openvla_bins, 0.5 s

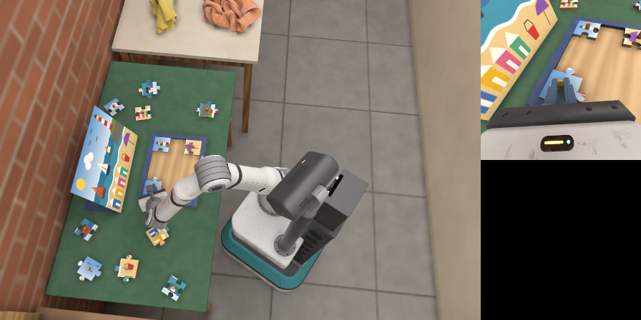R -369 116 1598, -28 -45 85, 94 -31 15, 10. Base. Camera 1560, 1 -39 -92

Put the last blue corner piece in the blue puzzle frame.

128 130 133 128 128 128 1 128 128 128
